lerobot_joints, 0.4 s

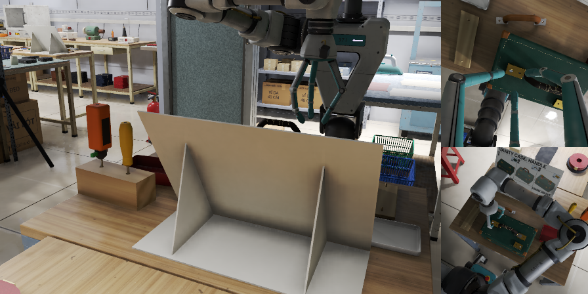R joints 115 29 -92 114 -73 90 2, 390 -4 967, 0 0 -100, -12 -99 0, 47, tips 0 -29 199, 26 15 199, -26 15 199. Torso joints 257. Camera 1371 243 1222, -84 -43 -32, -46 89 1
{"j1.pos": 114.9, "j2.pos": 28.7, "j3.pos": -92.0, "j4.pos": 114.2, "j5.pos": -73.1, "j6.pos": 89.7, "j7.pos": 1.9, "grip.pos": 27, "thumb_x.pos": 0.0, "thumb_y.pos": -29.2, "thumb_z.pos": 199.0, "index_x.pos": 26.1, "index_y.pos": 15.3, "index_z.pos": 199.1, "middle_x.pos": -26.3, "middle_y.pos": 15.3, "middle_z.pos": 199.1, "t1.pos": 257.4}

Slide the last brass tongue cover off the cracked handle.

{"j1.pos": 112.4, "j2.pos": 28.4, "j3.pos": -92.3, "j4.pos": 114.7, "j5.pos": -75.8, "j6.pos": 88.9, "j7.pos": -6.0, "grip.pos": 27, "thumb_x.pos": 0.0, "thumb_y.pos": -29.3, "thumb_z.pos": 199.0, "index_x.pos": 26.8, "index_y.pos": 15.7, "index_z.pos": 199.1, "middle_x.pos": -26.1, "middle_y.pos": 15.2, "middle_z.pos": 199.1, "t1.pos": 257.4}
